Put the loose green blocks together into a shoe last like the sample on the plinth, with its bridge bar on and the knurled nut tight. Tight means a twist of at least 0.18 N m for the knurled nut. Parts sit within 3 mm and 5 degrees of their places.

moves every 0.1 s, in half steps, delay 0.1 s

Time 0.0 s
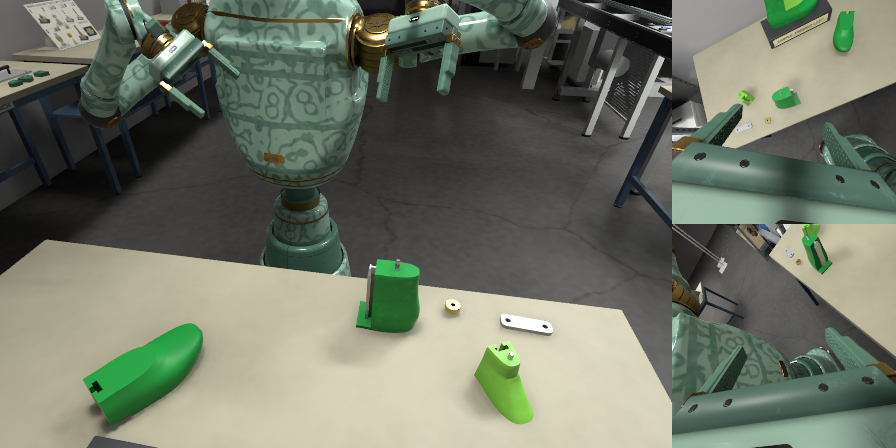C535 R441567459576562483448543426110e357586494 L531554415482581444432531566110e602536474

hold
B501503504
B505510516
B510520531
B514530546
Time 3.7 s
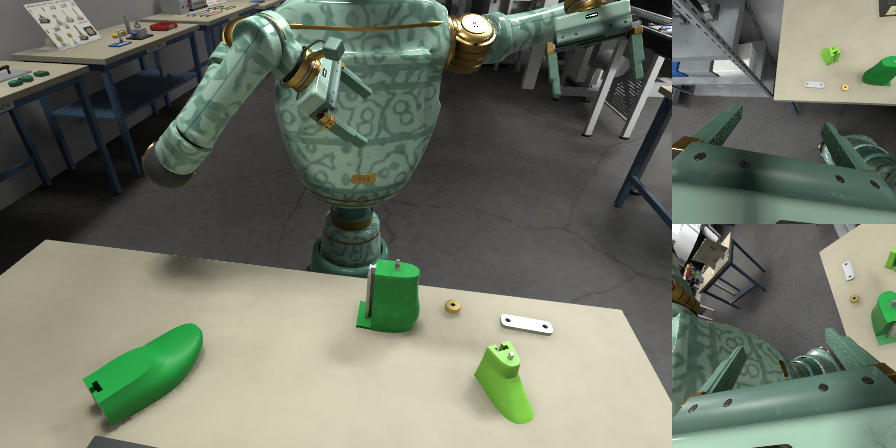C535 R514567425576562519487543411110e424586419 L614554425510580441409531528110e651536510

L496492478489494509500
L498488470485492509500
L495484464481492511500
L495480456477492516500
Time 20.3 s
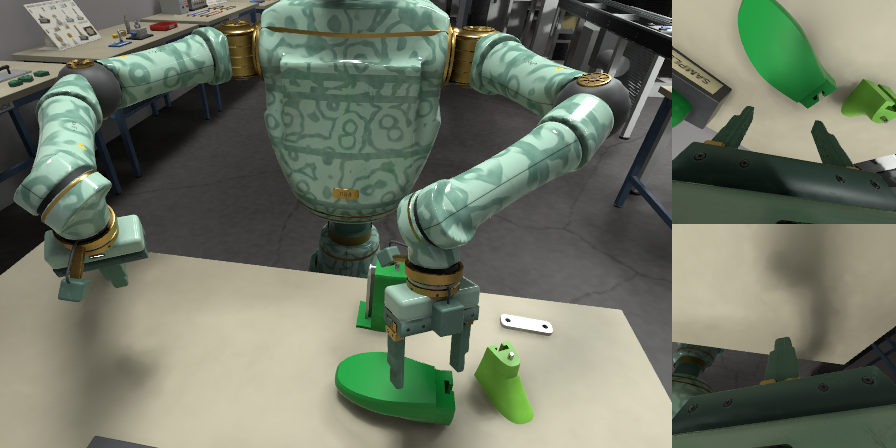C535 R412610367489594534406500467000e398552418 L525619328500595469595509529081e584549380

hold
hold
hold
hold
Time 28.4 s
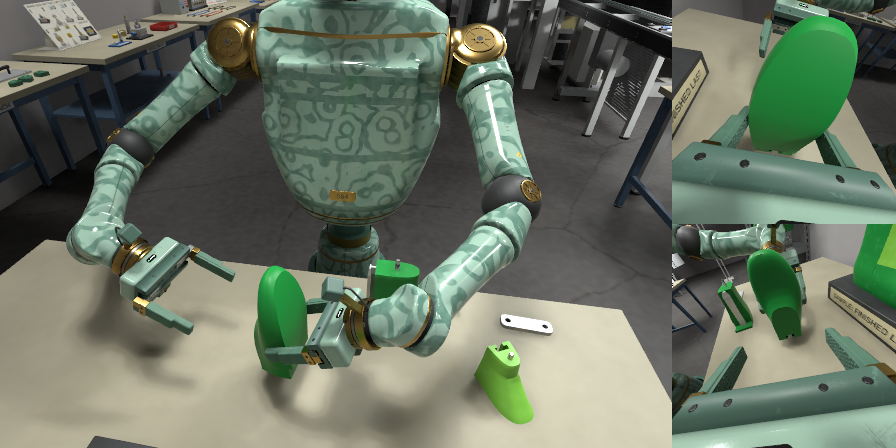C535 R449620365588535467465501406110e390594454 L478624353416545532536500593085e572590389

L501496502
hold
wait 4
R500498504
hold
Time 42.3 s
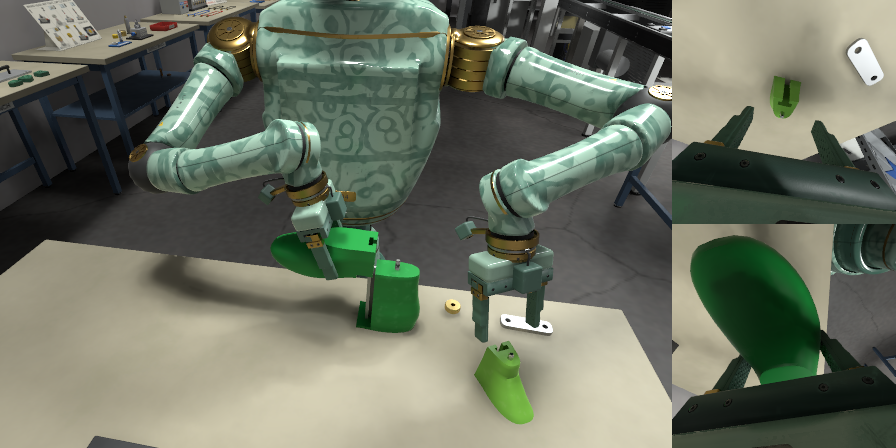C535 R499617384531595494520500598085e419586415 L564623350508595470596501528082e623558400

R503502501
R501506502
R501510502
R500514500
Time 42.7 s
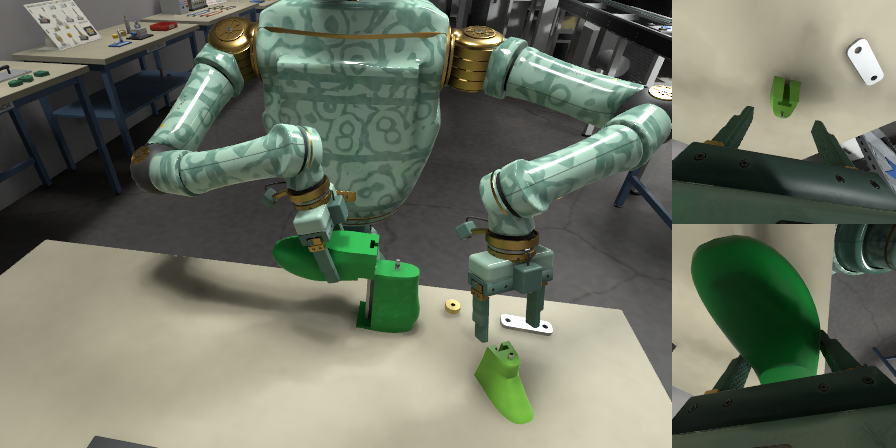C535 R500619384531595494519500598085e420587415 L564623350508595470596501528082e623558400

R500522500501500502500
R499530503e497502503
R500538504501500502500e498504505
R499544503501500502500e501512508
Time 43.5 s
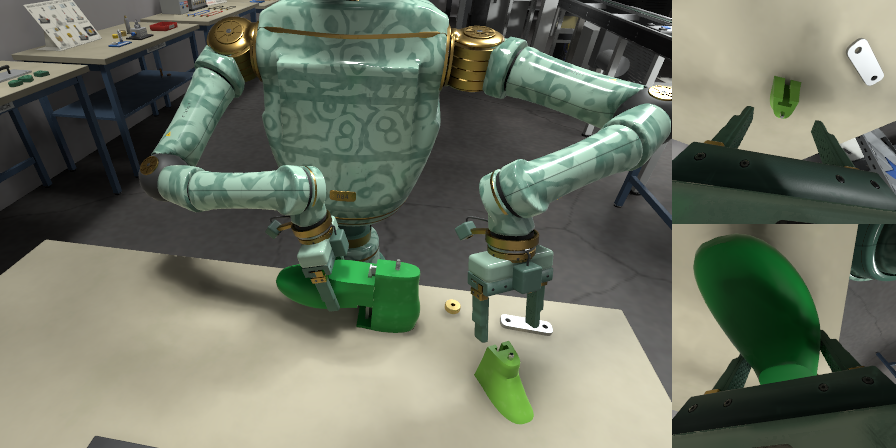C535 R500639384529596495520500598085e420594420 L564623350508595470596501528082e623558400

R499544503
R499534503
R499522503
R499516503e500500500
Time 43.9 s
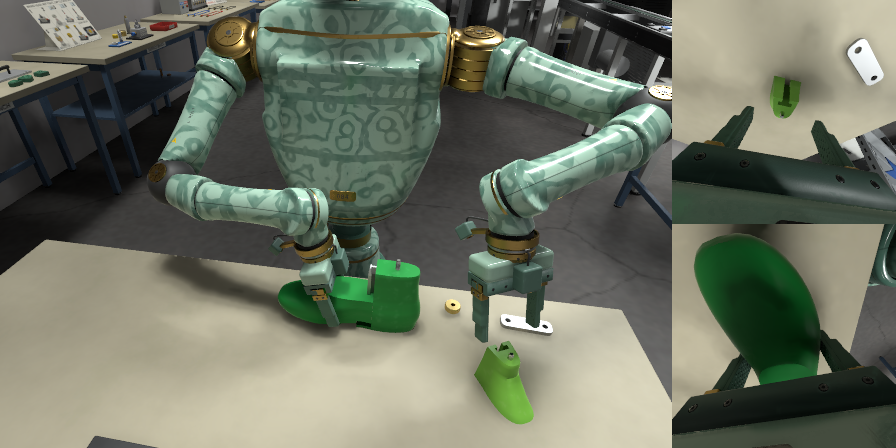C535 R500647384527596494520500598085e422597422 L564623350508595470596501528082e623558400

R501506502e499496496
Re499496496
hold
hold
R500500500500500500525
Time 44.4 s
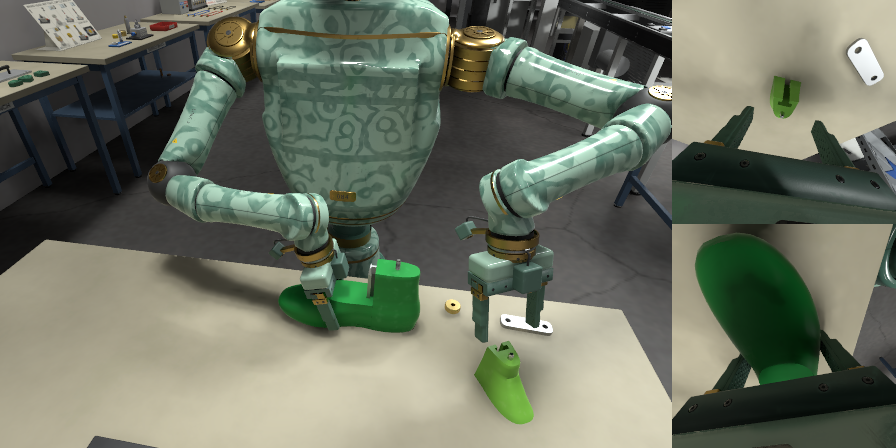C535 R500648384527596494520500598085e422598422 L564623350508595470596501528082e623558400

hold
R499500503
hold
hold
hold
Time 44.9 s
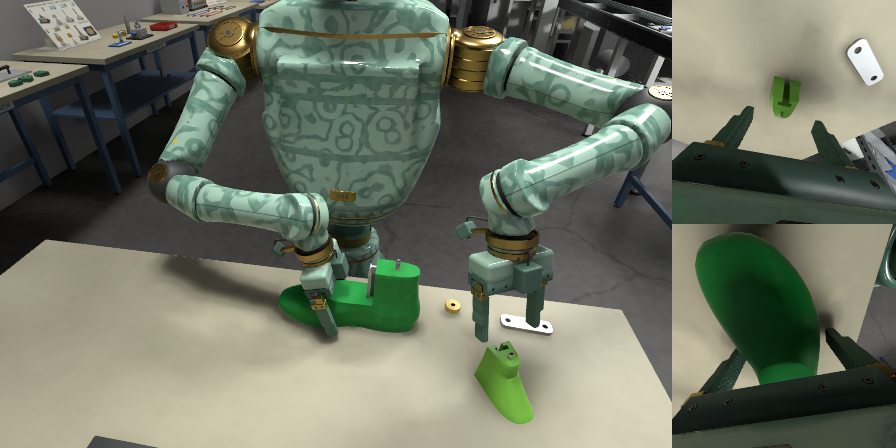C535 R500648385527596494520500598110e422598422 L564623350508595470596501528082e623558400

hold
R496488501
R492474501
R486450503
R478432504
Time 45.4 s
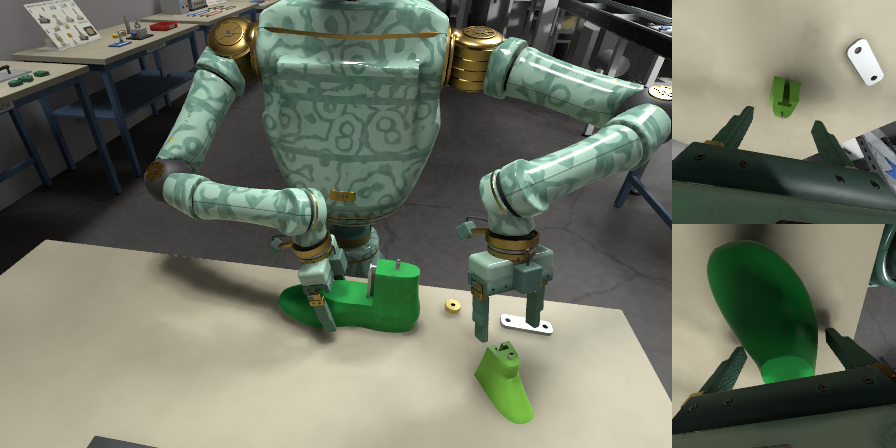C535 R499645385527596494520500598110e421597422 L564623350508595470596501528082e623558400

R458422503497500503500
R434424499495500508500
R405432492490502514500
R384444487487504517500
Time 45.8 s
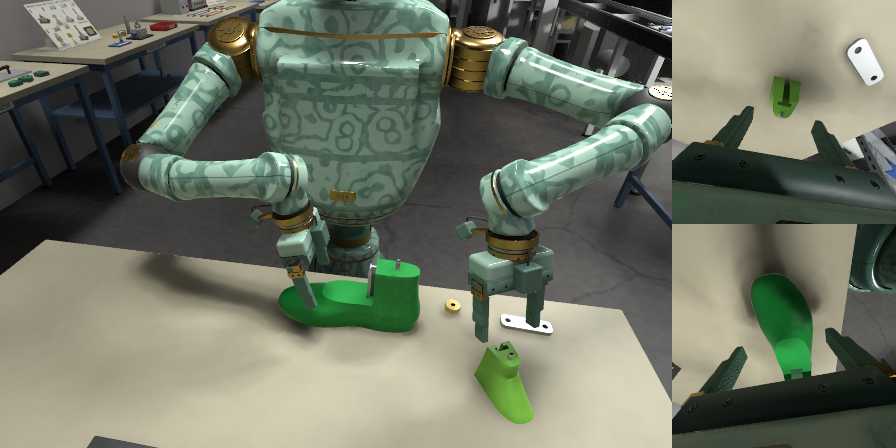C535 R485628384522597490520506598110e409585421 L564623350508595470596501528082e623558400

R374450487484504521500
R371450486484504521500
R371450486484504521500
R374452487484504521500
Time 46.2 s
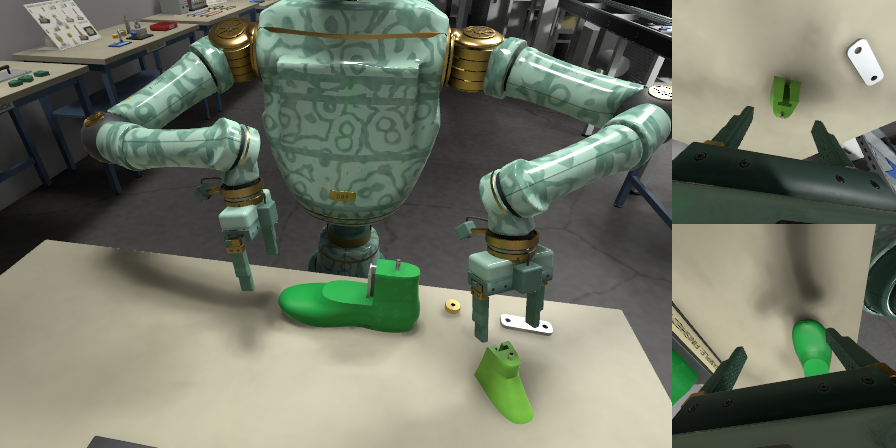C535 R459617381509597478522520596110e392573429 L564623350508595470596501528082e623558400

R384456487485504518500
R402462489487502517500
R427470493490502514500
R449478495493502509500
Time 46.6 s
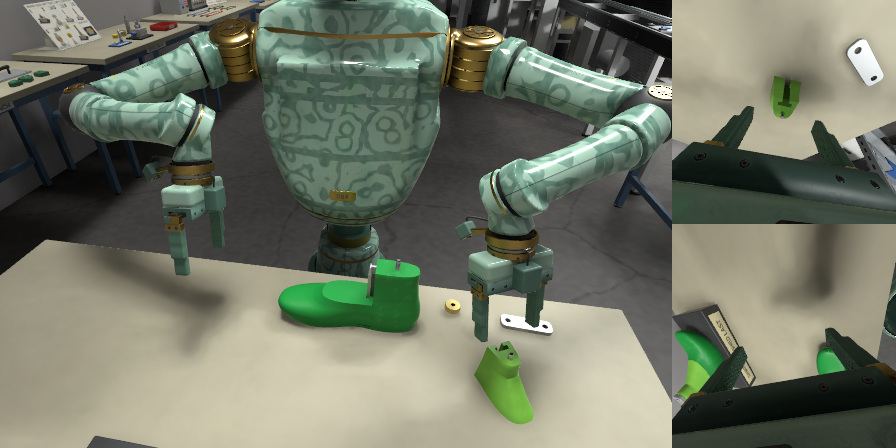C535 R439609379498595469521531593110e383565439 L564623350508595470596501528082e623558400

R466486495496502506500
R478492498
R489496500
hold
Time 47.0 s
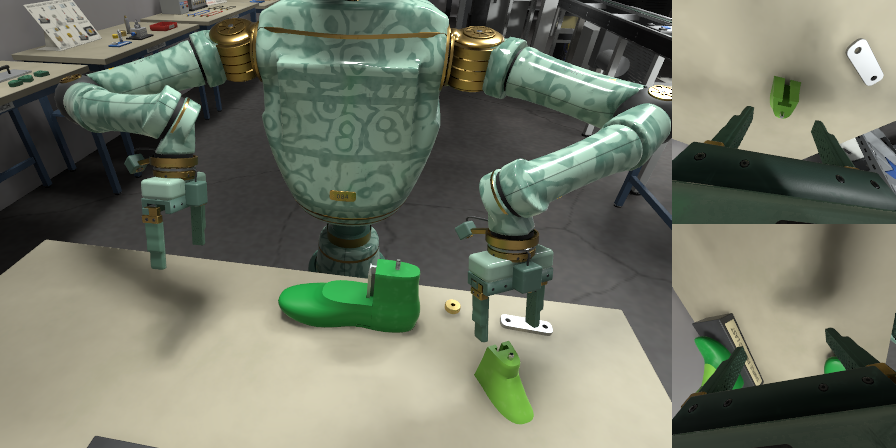C535 R434607379495594467521533592110e381564442 L564623350508595470596501528082e623558400

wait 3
L501510497
L502522495
L503540490498502501500
L503554486
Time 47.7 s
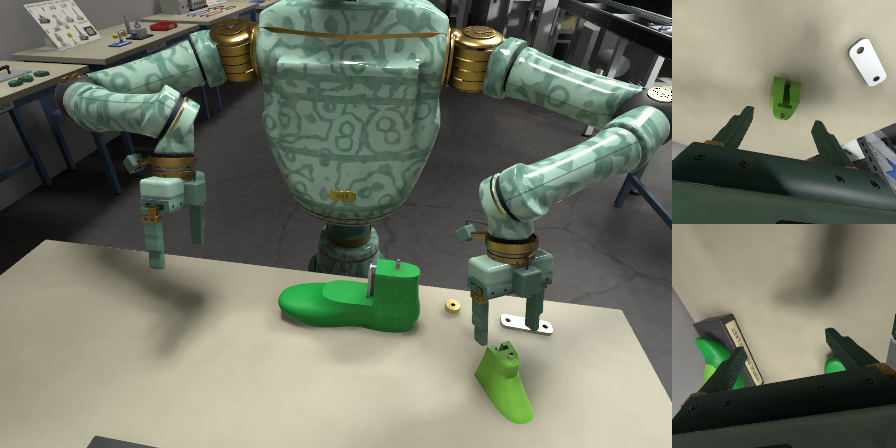C535 R434607379495594467521533592110e381564442 L564626349508595470596501528082e622560400

L505564483
L506564481
L505552485
L503536490
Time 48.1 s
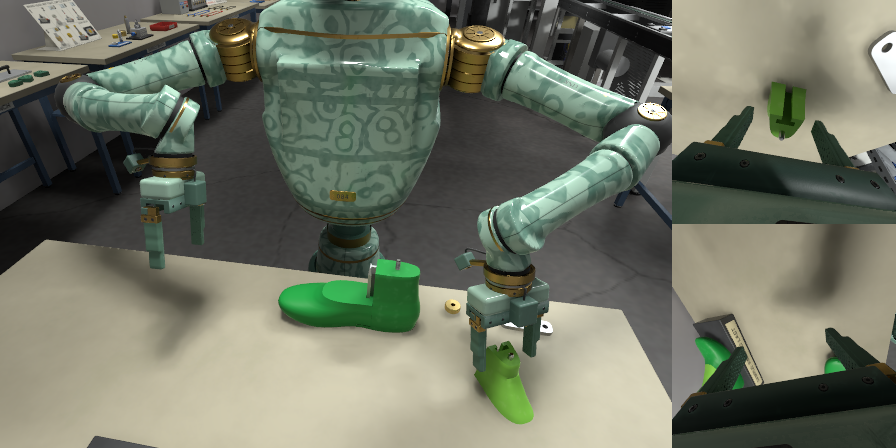C535 R434607379495594467521533592110e381564442 L565639345507595470596501527082e619566398

L504524492
L502520495
hold
L500502500
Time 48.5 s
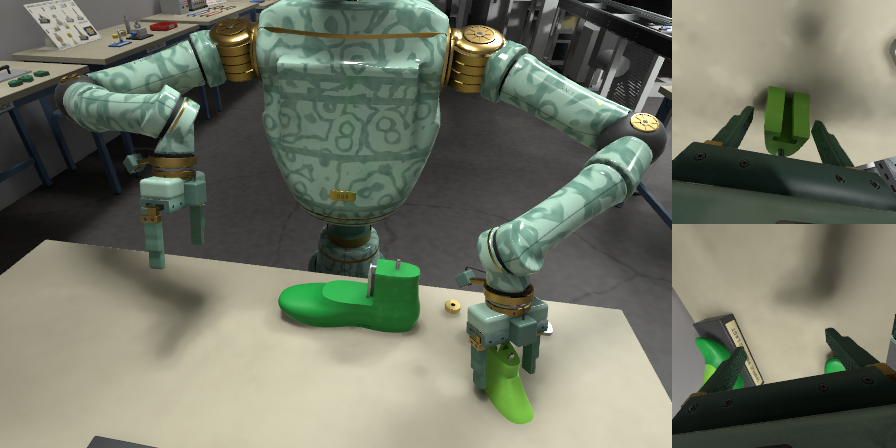C535 R434607379495594467521533592110e381564442 L566644344507595470596502527082e618568398

hold
L500500500500500500460
L500500500500500500460
L500500500500500500460
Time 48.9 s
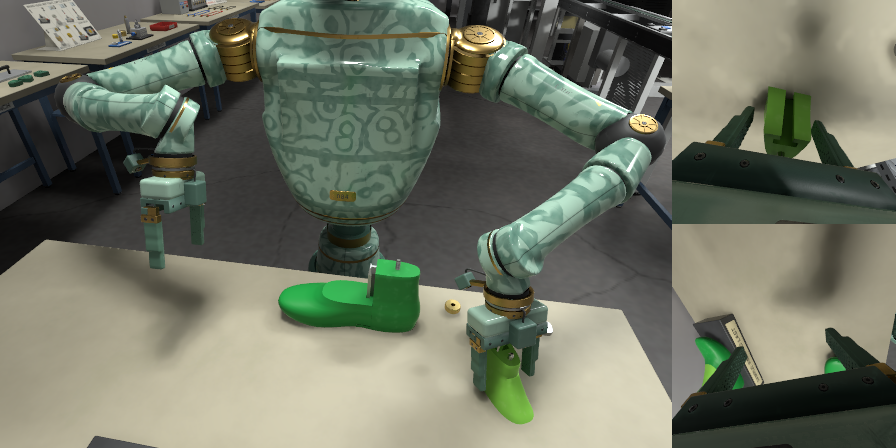C535 R434607379495594467521533592110e381564442 L566645344507595470596502527064e618568398

L501498502500500500460
L501498502500500500490
L501498502500500500490
L500498500500500500490
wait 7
L498498501
hold
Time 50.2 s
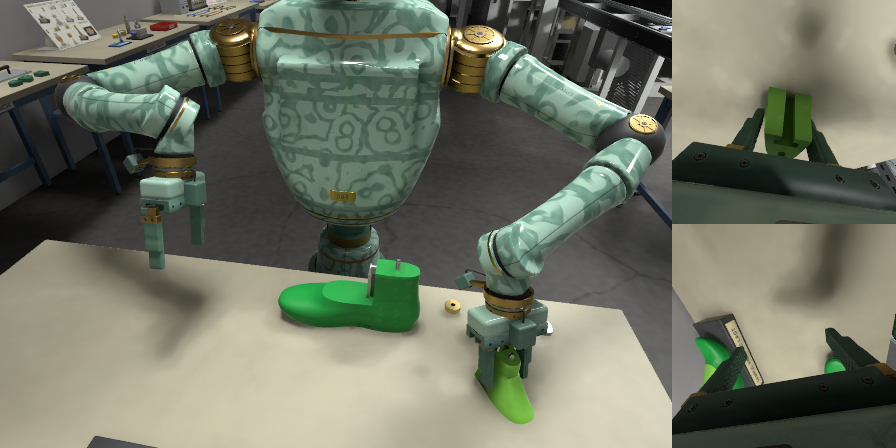C535 R434607379495594467521533592110e381564442 L566645344507595470596502527054e618568398

hold
hold
L500484500
L501470502500498500500
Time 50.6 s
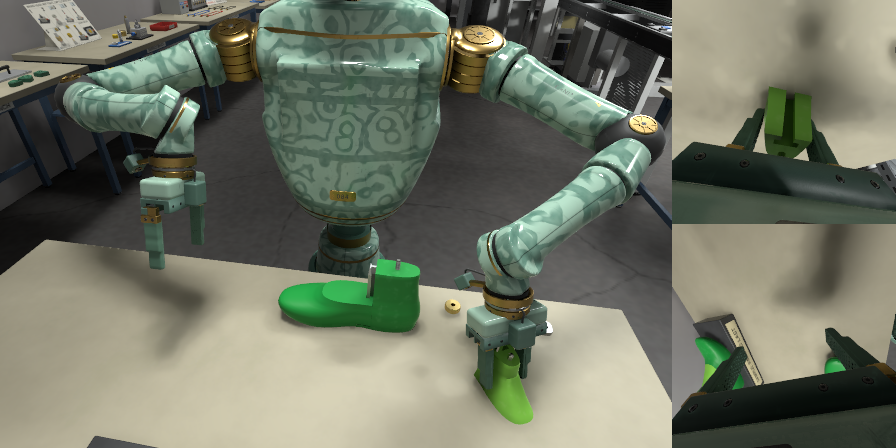C535 R434607379495594467521533592110e381564442 L566644344507595470596502527054e618568398

L497446503500486500500
L494430507500472500500
L489424510500454500500
L486428514500436500500
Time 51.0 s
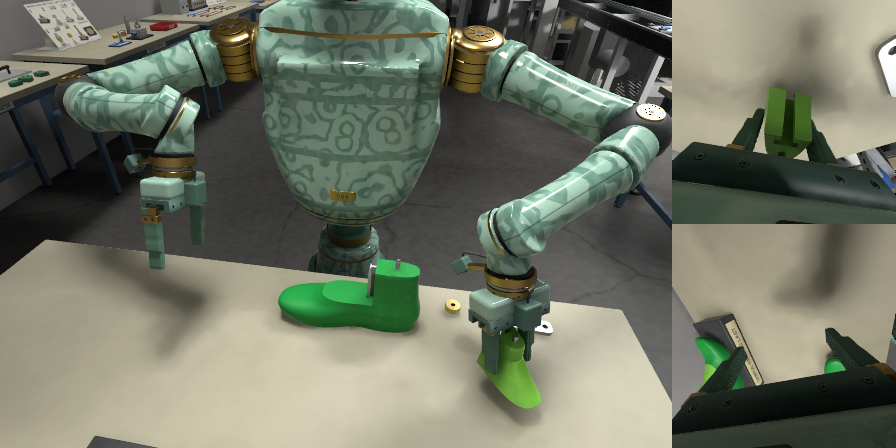C535 R434607379495594467521533592110e381564442 L565631345512595472589502545054e618562397

L482434515499426498500
L481440518499424498500
L482442520499424498500e461468470
L482442520500422500500e462468473
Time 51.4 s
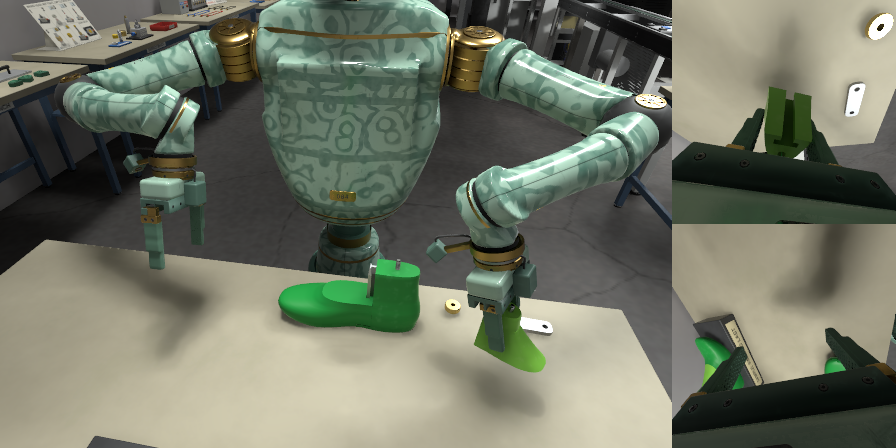C535 R434607379495594467521533592110e381564442 L562620348524595481560501580054e613558392

L480442520500422500500e463468475
L478446521500422500500e464464477
L476448522499424498500e468468482
L475450524499424498500e468470484
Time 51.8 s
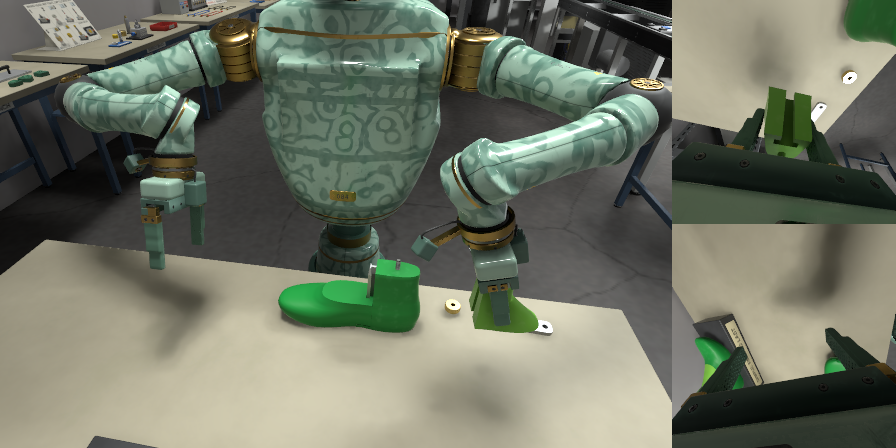C535 R434607379495594467521533592110e381564442 L557608353531595499501501600054e604550386

L470456528500424500500e472476487
L467462527500424500500e477486489
L463468527500424500500e479492491
Re497494499 L462474529500424500500e480500492
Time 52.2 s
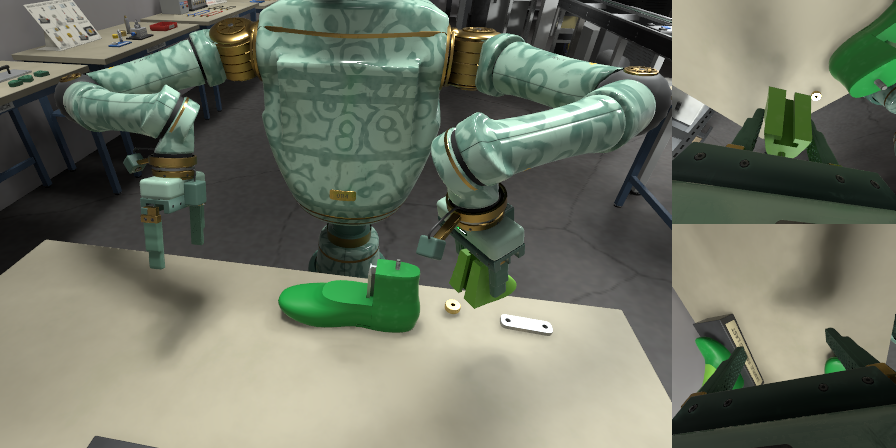C535 R434607379495594467521533592110e381564442 L550600358527595516448501585054e599547384

L458478530500426500500
L455482534502424499500
L451488535500424500500e490526497
L447492535500424500500e493532498
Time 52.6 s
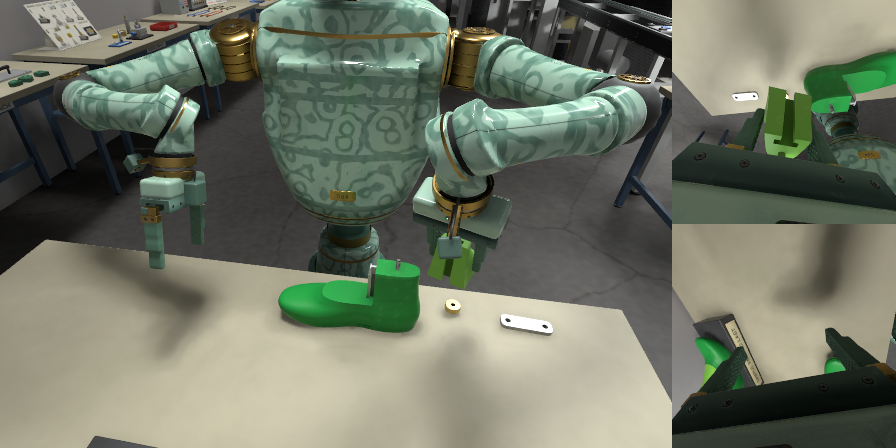C535 R434607379495594467521533592110e381563442 L542596364516595527414500552054e597549383

L445496535500424500500
L445502535500424500500
L447504535500424500500
L447506535500424500500
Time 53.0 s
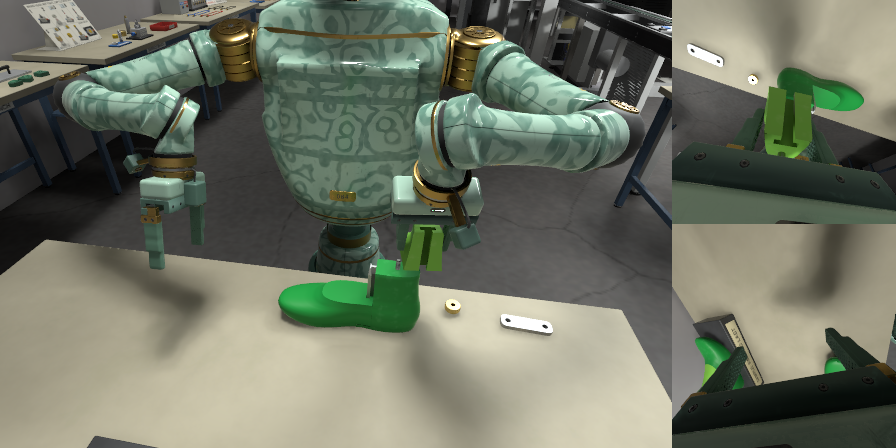C535 R434607379495594467521533592110e381563442 L529596372498595531400500492054e595561383

L446508533500424500500
L445512531500424500500
L448514528500424500500
L448516528500424500500e482556515
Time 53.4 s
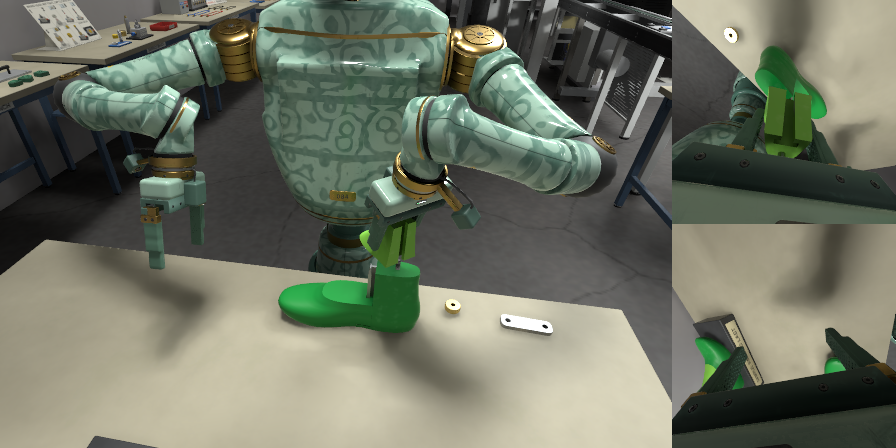C535 R434607379495594467521533592110e381563442 L518599378481595525419499441054e592575385

L450518527500426500500e486544514
L454520526500428500500e487534511
L463518520500438500500e488526509
L470514517500450500500e489518506
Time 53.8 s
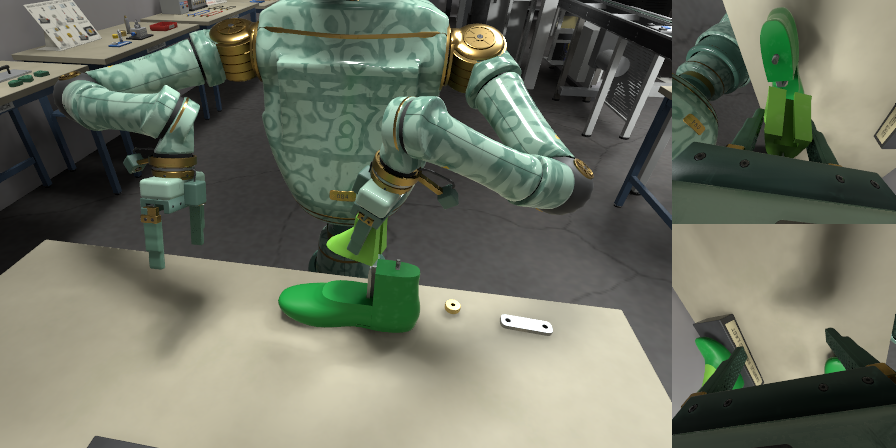C535 R434607379495594467521533592110e381563442 L509603382471595513458499409054e588582388

L479510512500464500500e492508503
L486508509500476500500e496504501
L491504505500484500500e499498498
Le501496497
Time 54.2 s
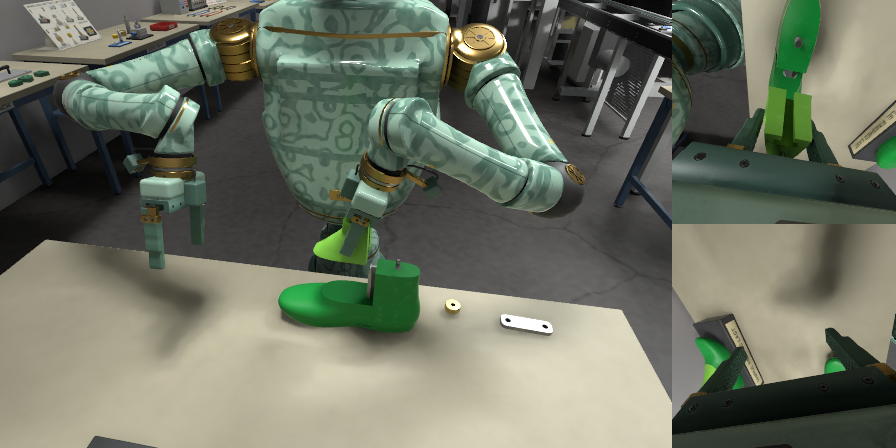C535 R434607379495594467521533592110e381563442 L505605384469595506477499403054e587583388

L499498503500496500500
hold
hold
hold
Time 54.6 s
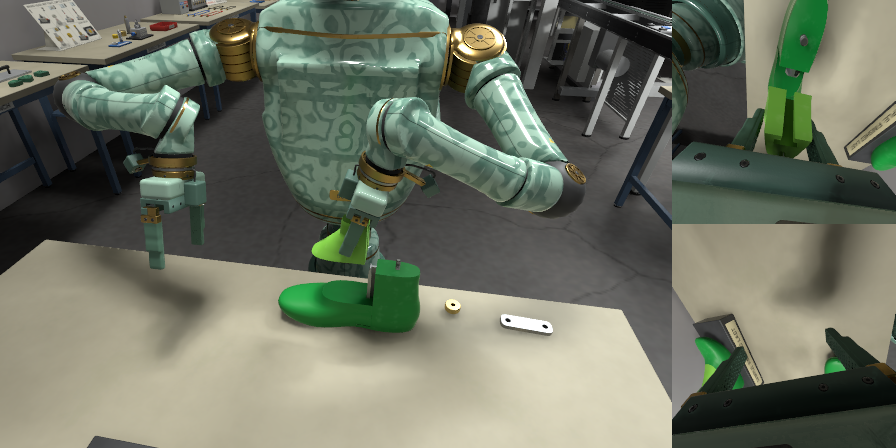C535 R434607379495594467521533592110e381563442 L505605385469595506479499402054e587583388

hold
L506504500
L510510498499500503500
L516518498500500504500
L520520497
L518520498501500502500
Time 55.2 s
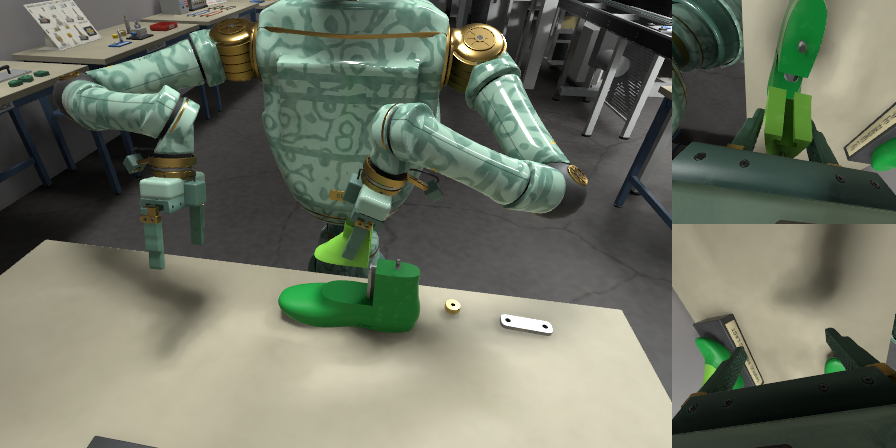C535 R434607379495594467521533592110e381563442 L507608384467594506479499402054e591586391

L510516498
L504514500
L503510501
L503510501
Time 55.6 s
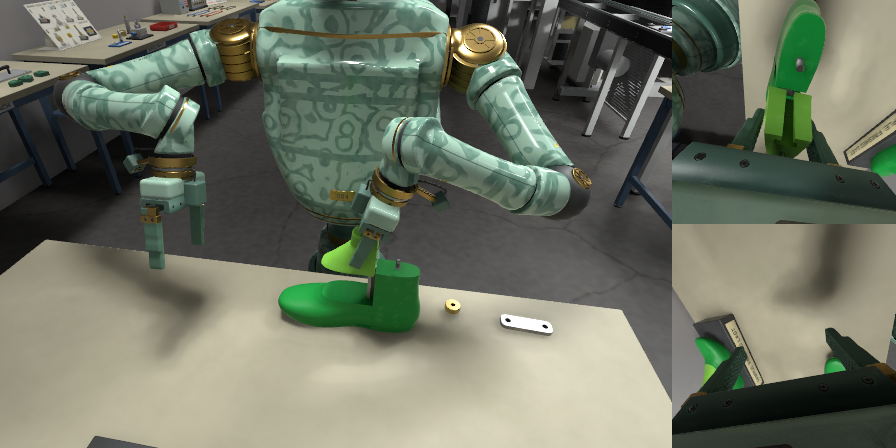C535 R434607379495594467521533592110e381563442 L509612384467594506479499402054e593587392

L503510501
L503514501
L501516502
L500524500
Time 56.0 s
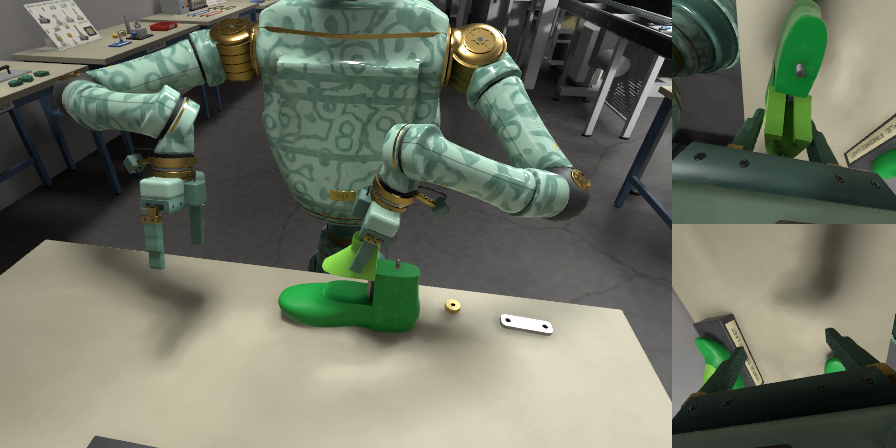C535 R434607379495594467521533592110e381563442 L509614384467594506479499402054e594589393

L502532499501500502500
L503538501
L501540502499498503500
L500538500
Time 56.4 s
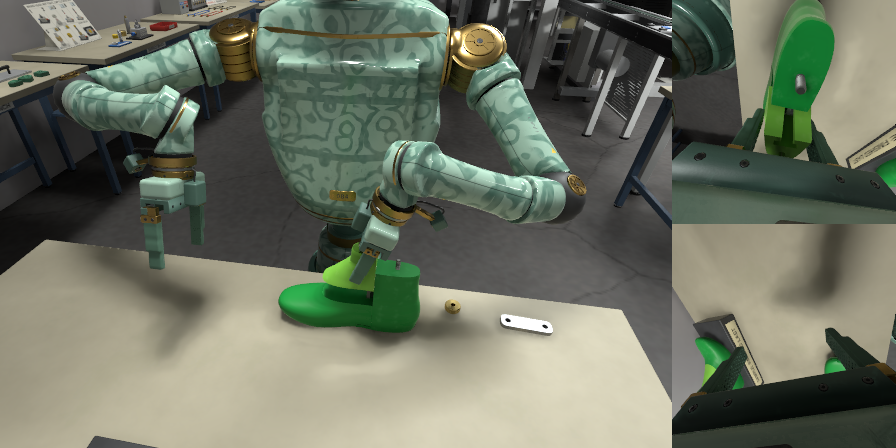C535 R434607379495594467521533592110e381563442 L509621384466594507479499402054e595592396

L500532500501500502500
L500524500
L501518502
hold
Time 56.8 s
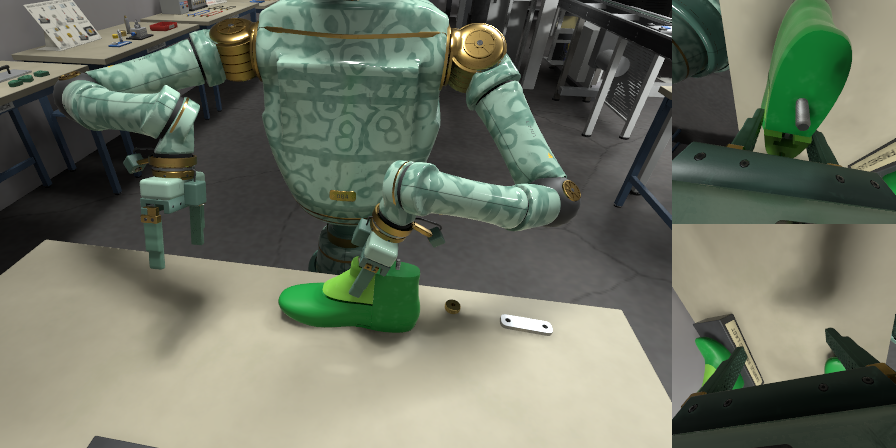C535 R434607379495594467521533592110e381563442 L509628383465593507479499402054e595596399

hold
hold
L500502500500500500522
hold
